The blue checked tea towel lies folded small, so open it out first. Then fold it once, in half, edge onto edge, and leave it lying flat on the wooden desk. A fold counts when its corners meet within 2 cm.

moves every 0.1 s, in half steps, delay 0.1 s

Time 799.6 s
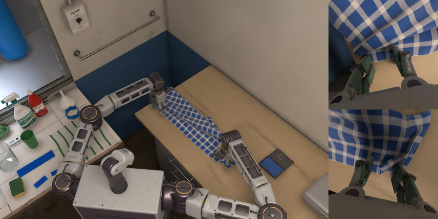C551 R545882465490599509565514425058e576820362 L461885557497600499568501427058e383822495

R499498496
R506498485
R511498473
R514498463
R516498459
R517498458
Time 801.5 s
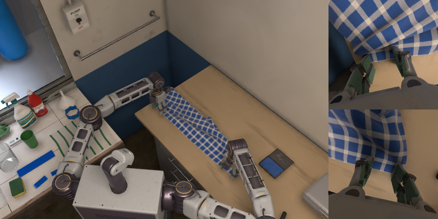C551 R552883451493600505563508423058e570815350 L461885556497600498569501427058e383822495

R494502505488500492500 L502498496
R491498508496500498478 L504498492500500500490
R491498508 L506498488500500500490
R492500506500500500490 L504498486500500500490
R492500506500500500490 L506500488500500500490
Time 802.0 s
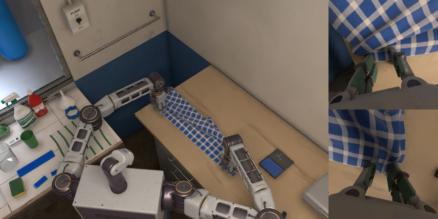C551 R550883453498600498564500423032e573816356 L463884555498600498569500428036e383821495

R491500508500500500490 L504500489500500500490
R491500508500500500490 L504500489500500500490
R491500508500500500490 L504500489500500500490
R491500508500500500492 L506500488498500501490
R491500508500500500495 L506500488498500501492
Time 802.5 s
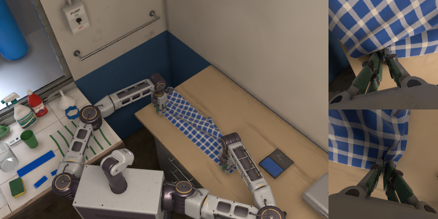C551 R549883455498600498564500423006e575817360 L464885553498600499569500428014e383821495

R493498503 L502500490500500500495
L499498496
hold
hold
hold
R499494498 L497494497
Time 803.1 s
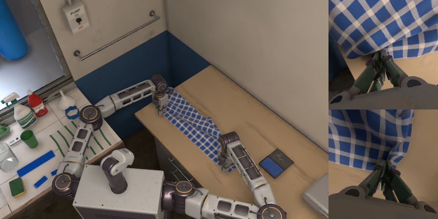C551 R548883456498600498564500423002e575818361 L465885552498600498569500428003e383821495

R499484498e504496505 L497484497e507490499
R499472498e504482505 L496472498e507478499
R497460500e502462506 L496460498e507464499
R497452497e502460506 L497454497e509462498
R497442497e501460504 L499440498e509456498
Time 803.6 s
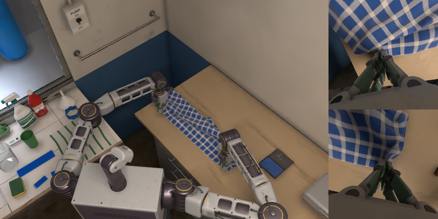C551 R548875456498600498564500423002e575811360 L465877552498600498569500428003e383814495

R497448497e502460506 L497448497e509458498
R499456498e503460507 L497456497e509462498
R497460500e503460507 L497460500e509464498
R497458500e503460507 L497458500e509462498
R497456497e502460506 L497456497e507462499
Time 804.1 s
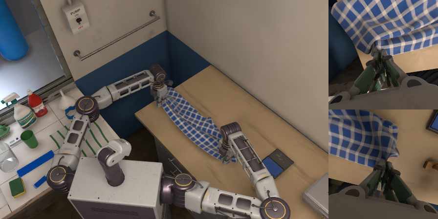C551 R548863457498600498564500423002e575799360 L465864552498600498569500428003e383802495

R497452497e502458506 L497452497e507460499
R497454497e502456506 L497452497e509458498
R499454498e502458506 L496454498e509460498
R499458498e502464506 L496458498e509464498
R499466498e503470507 L497466497e509470498
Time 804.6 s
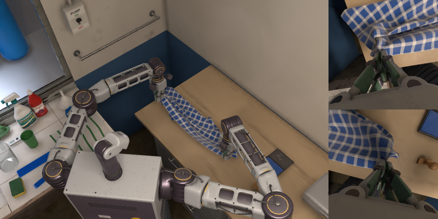C551 R548851456498600498564500423002e575788360 L465852552498600498569500428003e383790495

R497466500e503468507 L497468497e508472501
R497470500e503464507 L499472498e509472498
R497484497e502478506 L496484498e507484499
hold
L497498497
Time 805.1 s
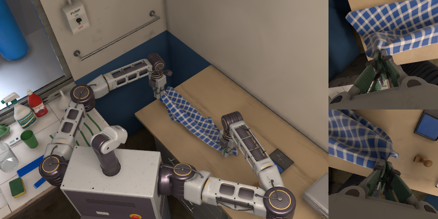C551 R548846456498600498564500423002e575781360 L465848552498600498569500428003e383784495

hold
hold
hold
hold
hold
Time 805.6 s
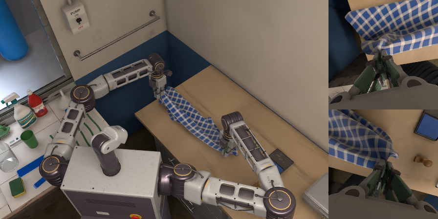C551 R548846456498600498564500423002e575781360 L465848552498600498569500428003e383784495

hold
hold
hold
hold
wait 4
R508470509506496495500 L499468498507498492500
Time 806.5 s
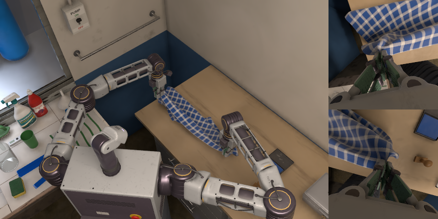C551 R548846456498600498564500423002e575781360 L465848552498600498569500428003e383784495

R520442522513492487500 L503438500514494486500
R527420530518488481500 L503416500519490482500
R532410533521486478500 L504406499519488479500
R536404538522486477500 L507398502522488477500
R537406540524486476500 L507400502522490477500
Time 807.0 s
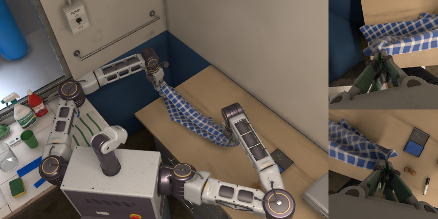C551 R556825465514598515572501431002e575781360 L467826553514598516576500434003e370774495

R539406543525488477500e507512515 L510402502524492476500
R542408543527492476500 L512406506524492476500
R542410543527496476500 L516408510526494474500
R543412540528500475500 L521410514527496476500
R544412539528500475500 L528410521527496476500
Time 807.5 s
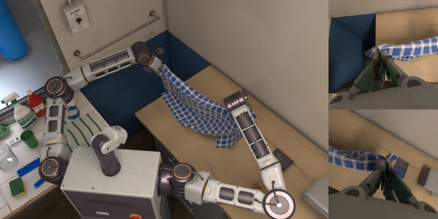C551 R568801477533585540576500435002e577783363 L472800555534585540579497439003e361765493

R547412536528500475500 L537410530527498473500
R547416536530500476500 L544416536527498473500
R549418538530500476500 L549420542528498475500
R550428540528500475500 L553428550528498475500
R551438544530500473500e504506515 L555438556527498473500
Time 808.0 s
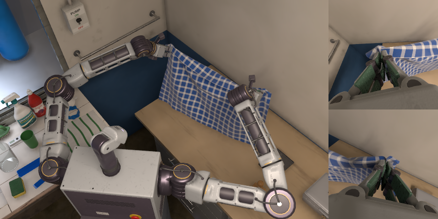C551 R583779489550563560576500435002e577783365 L486778567551562560579493439003e366762492

R553456553530500473500 L556456560527498473500
R556472560530500476500 L558472566529498472500
R561488569528500477500 L561488572527498473500
R562498574525498477500 L560498575524498476500
R551502564521498481500 L551502564519498479500
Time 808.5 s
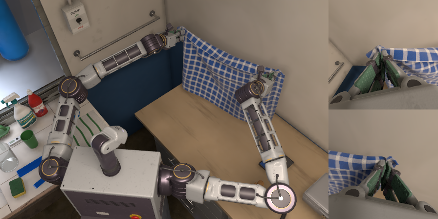C551 R600772507561533572576500435002e579785371 L503772586561533572578488438003e382768492

R538502547516500487500 L539502548513498484500
R531500539514500489500 L533500541513498487500
R526500536512500490500 L528498534511498488500
R523502528509500492500 L520500528508498491500
R518502522506498495500 L515500522507498492500
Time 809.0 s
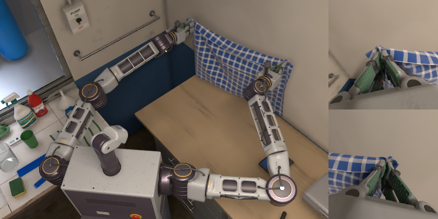C551 R610773519564519575576500435002e581786378 L514772598564519575577485438003e401775488

R514500517506498495500 L510504515505498493500
R505498509 L504504505
hold
L491498492502500499500
hold
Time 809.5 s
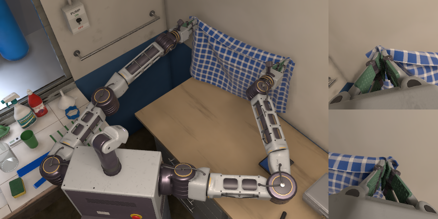C551 R612773521564515576577500436002e581787379 L516773602564515575577485438003e411778484

hold
hold
hold
hold
R497496497 L491498489
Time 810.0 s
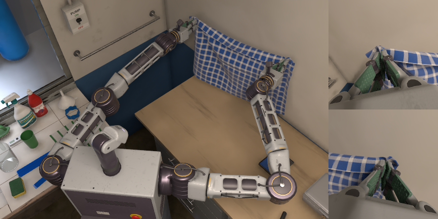C551 R612774521564515576577500436002e581787379 L516773602564515575577485438003e412778483

R499494496
hold
hold
hold
hold
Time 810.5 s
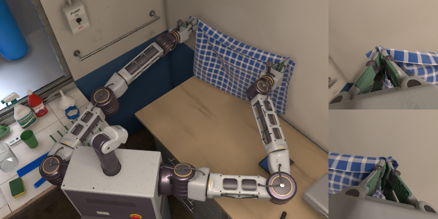C551 R612773521564515576577500436002e581787379 L516773602564515575577485438003e411778484

R496496498
hold
hold
hold
hold
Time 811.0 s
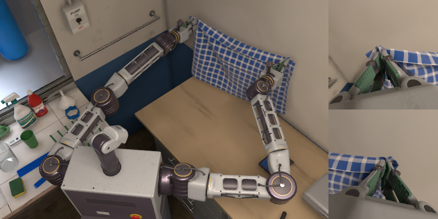C551 R612773521564515576577500436002e581787379 L516773602564515575577485438003e411778484

hold
hold
hold
hold
hold
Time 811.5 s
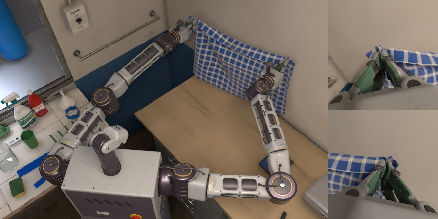C551 R612773521564515576577500436002e581787379 L516773602564515575577485438003e411778484

hold
hold
hold
hold
hold
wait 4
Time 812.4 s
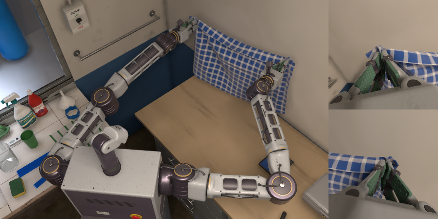C551 R612773521564515576577500436002e581787379 L516773602564515575577485438003e411778484

hold
hold
hold
hold
hold
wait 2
